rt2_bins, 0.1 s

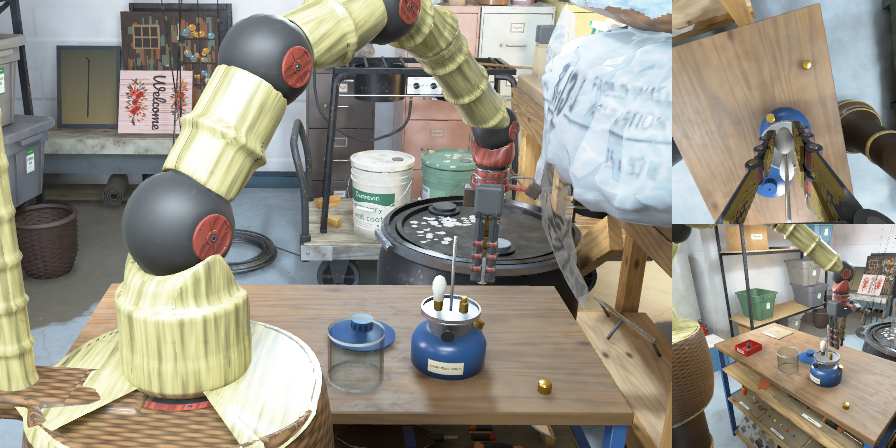R 609 -419 212, 0 0 -100, -99 12 0, 25. Camera -780 -264 810, 93 9 -35, 10 -100 1

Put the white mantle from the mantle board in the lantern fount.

0 129 135 125 128 128 128 213
